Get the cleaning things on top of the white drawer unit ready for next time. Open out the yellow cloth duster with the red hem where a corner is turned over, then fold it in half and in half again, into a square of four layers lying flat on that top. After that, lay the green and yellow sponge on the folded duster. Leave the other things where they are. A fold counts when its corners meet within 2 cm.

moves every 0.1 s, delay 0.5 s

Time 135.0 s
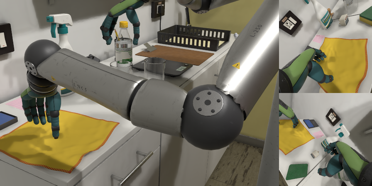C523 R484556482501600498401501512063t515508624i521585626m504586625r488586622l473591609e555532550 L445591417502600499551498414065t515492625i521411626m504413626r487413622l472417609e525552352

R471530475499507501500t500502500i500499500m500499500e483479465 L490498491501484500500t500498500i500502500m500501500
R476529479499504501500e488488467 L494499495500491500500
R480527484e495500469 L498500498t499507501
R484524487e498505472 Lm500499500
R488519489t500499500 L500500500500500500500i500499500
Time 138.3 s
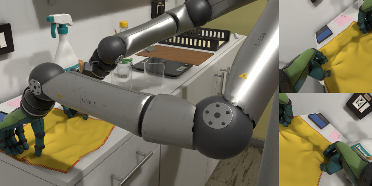C523 R455601452499600496406500533030t515522624i521567625m504568625r488568622l473571609e542537502 L435601407502600503589500454028t515475625i521432626m504432625r487432622l472432609e529556353

R500504501501500500500t500505500i500495500m500496501r500495500l500495500 Lt500494500i500506500m500505500r500505500l500505500
Rt500505500i500495500m500496500r500494500l500495500 Lt500494500i500506500m500505500r500506500l500505500
Rt500505500i500494500m500495500r500494500l500495500 Lt500493499i500506499m500505500r500506500l500505500
Rt500506500i500494500m500495500r500494500l500495500 Lt500493499i500507499m500505500r500506500l500505500
Rt500506500i500494499m500496500r500494500l500495500 Lt500493499i500506498m500505500r500506500l500505500
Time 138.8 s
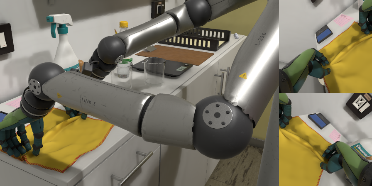C523 R455601452499600496406501533019t515527624i521560625m504562625r488560622l473563609e542537502 L435601407502600503589500454013t515468625i521441626m504439625r487440622l473439609e529556353

Rt500506500i500494498m500495500l500495500 Lt500497499m500505500r500505500l500504500
Rt500502499m500495500l500495500 Li500502499m500506500
Rm500495500 Lt500493498i499504499m500501499
Rt500505499i500499500m500499500 Lt501488496i499506498m500501498
Rt500510498i500498499m500500499 Lt501483495i499508497m500501498
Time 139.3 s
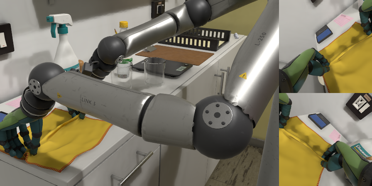C523 R455601451499600497406500533006t515533625i521553626m504555625r488552622l473555609e542537502 L435601407502600503589500454000t515462625i521447626m504447625r487448622l472447609e529556353

R501502501t501514497i500496499m500500499 L501501500i499508497
R500497502t501516495i499493497m500498498 L500496500
R500490502i499493497 L500489500
R500485501i499492497e496491507 L500484500
R500484500 L500484500
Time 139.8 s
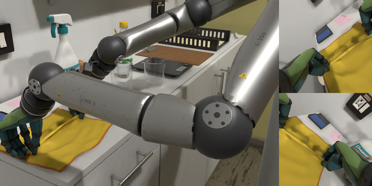C523 R455601451499600497406500533001t515533625i521550625m504549625r488547622l473549609e542537502 L435601407502600503589500454000t515463625i521448626m504449625r487453622l472451609e529556353

R500485500 L499485500
R500487500 L500488499
L500493499
L500498500
R500500500
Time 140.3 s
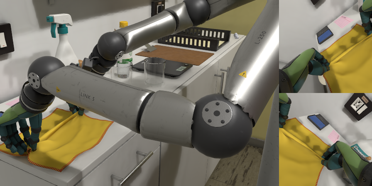C523 R455598452499600497406500533000t515537625i521551626m503552625r488547622l473549609e541535504 L435597407502600503589499454000t515461625i520447626m504449625r487453622l472451609e528555352

hold
hold
hold
hold
hold
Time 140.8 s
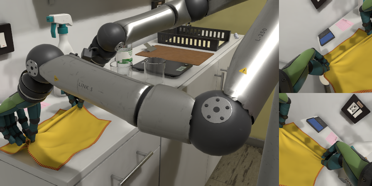C523 R455593452499600497406500533000t515537625i522551626m503552625r488547622l473549609e541533505 L435592407502600503589499454000t515461625i520447626m504449625r487453622l472451609e528553351

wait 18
R506489497 L506489497
R513477494 L512476494
R519466491499501500500 L518466492500501500500
R523462489e496487513 L522463490
R531465486500501499500e497488510 L528466486500502500500
R537473482500502499500e496486506 L533473484
R542483479500503499500e496487502 L538483482500503499500e528480469
R545491478500503499500e498494497 L540491480500503499500e534483470
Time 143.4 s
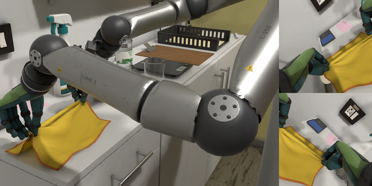C523 R459586450499600497406500533000t515537625i522551626m503552625r488547622l473549609e540532508 L438586405502600503589499454000t515461625i520447626m504449625r487453622l472451609e529552348

R547495476500503499500e500502493 L542495479500503499500e539488474
R547498477501503499500e501506488 L542497481501503499500e542499482
R543506479501503499500e502510486 L538505483501504499500
R538516481500503499500e505517485 L533516484500503499500
R522531489500502499500e508524489 L518530491499502500500
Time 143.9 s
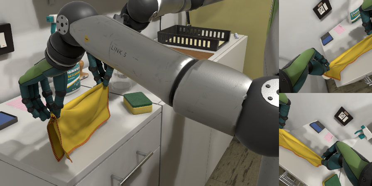C523 R477571442499600496407500537000t515537625i522551626m503552625r488547622l473549609e538525513 L456571398502600502587500451000t515461625i520447626m504449625r487453622l472451609e538541333

R504541498 L501540500499502500500
R486536508500501499500 L484536509
R474525515e506512506 L473526516500501498500
R470516518498500497500 L469516519498500494500e455496511
R472510518496500494500 L471510516494500490500e451498518
